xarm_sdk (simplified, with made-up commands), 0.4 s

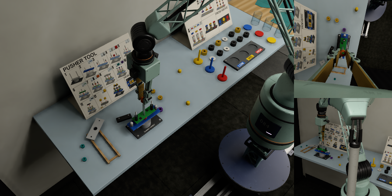R 653 -418 216, 0 0 -100, 0 100 0, 26. Base. Camera 1187 209 1197, -42 -48 -77, -75 66 0
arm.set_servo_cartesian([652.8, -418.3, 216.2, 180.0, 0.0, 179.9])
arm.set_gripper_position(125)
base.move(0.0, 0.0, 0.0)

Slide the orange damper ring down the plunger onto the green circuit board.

arm.set_servo_cartesian([651.6, -419.8, 207.1, 180.0, 0.0, 179.9])
arm.set_gripper_position(0)
base.move(0.1, 0.0, 0.0)
